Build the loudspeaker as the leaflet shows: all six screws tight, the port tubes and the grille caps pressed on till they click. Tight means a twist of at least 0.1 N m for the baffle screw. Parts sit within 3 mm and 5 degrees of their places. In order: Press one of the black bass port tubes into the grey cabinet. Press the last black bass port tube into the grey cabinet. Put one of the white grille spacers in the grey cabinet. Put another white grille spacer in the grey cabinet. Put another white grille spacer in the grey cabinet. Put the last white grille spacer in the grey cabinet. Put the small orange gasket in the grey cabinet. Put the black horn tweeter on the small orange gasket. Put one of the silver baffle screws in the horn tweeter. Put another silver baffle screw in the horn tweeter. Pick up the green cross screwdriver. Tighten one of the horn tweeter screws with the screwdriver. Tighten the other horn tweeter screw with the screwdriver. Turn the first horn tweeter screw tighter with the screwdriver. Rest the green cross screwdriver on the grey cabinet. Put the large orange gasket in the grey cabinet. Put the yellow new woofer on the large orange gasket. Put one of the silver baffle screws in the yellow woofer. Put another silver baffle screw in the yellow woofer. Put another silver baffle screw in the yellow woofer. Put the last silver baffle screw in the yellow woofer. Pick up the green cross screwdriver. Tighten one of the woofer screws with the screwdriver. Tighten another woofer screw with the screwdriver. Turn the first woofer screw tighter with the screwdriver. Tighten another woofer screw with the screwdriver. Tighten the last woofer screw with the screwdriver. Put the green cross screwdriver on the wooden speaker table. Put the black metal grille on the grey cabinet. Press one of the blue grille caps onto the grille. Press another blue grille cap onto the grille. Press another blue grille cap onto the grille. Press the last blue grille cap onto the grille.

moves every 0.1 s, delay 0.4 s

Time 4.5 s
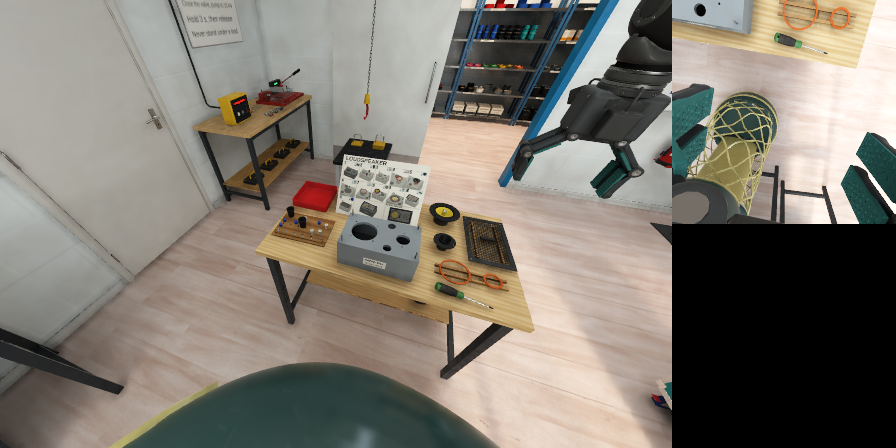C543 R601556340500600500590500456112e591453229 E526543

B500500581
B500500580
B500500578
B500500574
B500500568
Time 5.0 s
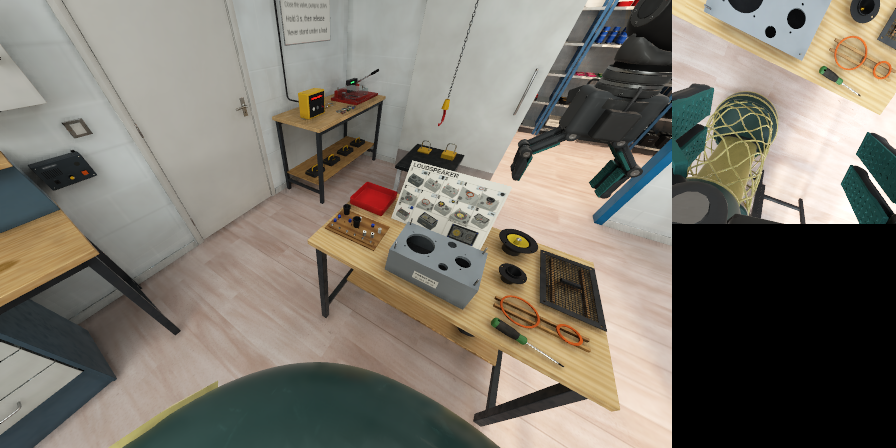C543 R601557340500600500590500456112e591453229 E526543

B500500562
B500500554
B500500545
B500500536
R501500499 B500500526
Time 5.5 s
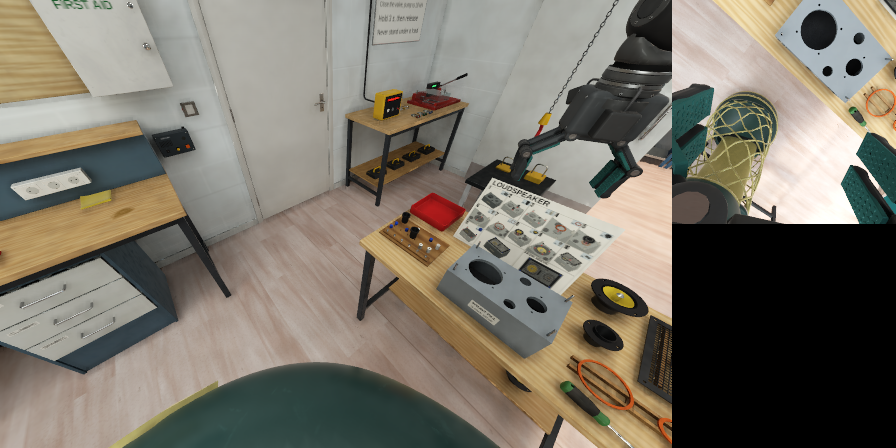C543 R601557340500600499590500456112e591453229 E526543

B500500516
R501500498 B502500506
B509500500
B521500499
B533500499
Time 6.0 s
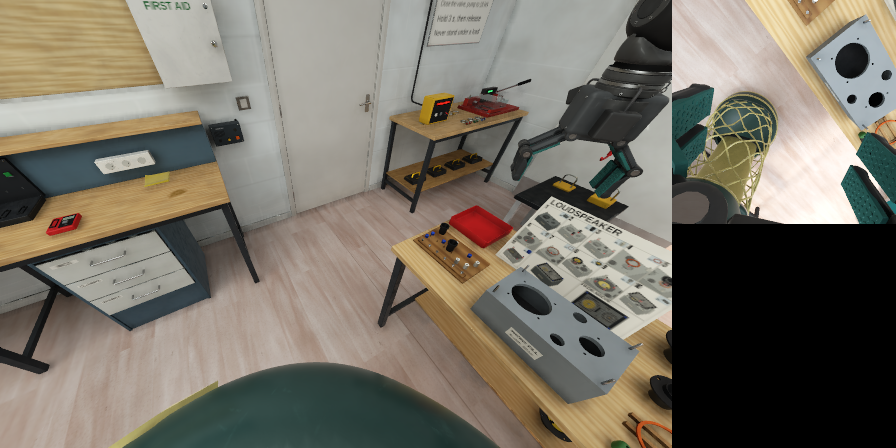C543 R601557340500600499590499456112e591453230 E526543

B545500499
B554500499
B559500500
B562500500
B562500500
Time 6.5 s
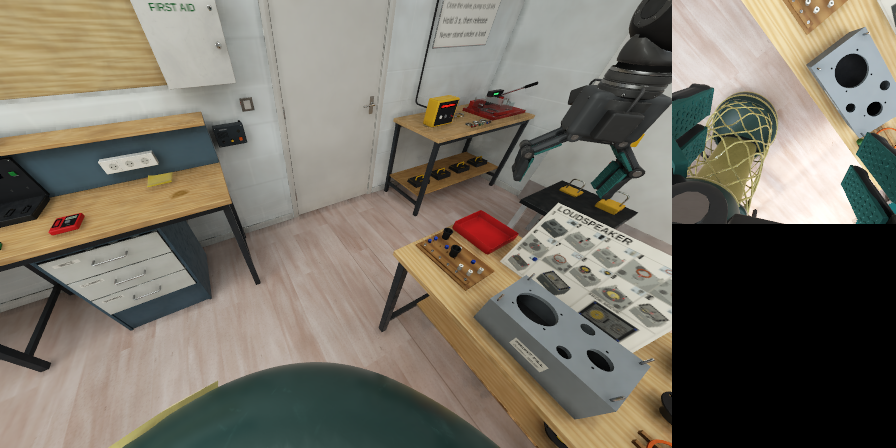C542 R601556339500600500590500456112e591453229 E526543

B558500500
B552500500
R499498498 B542500500
B530500500
B517500500
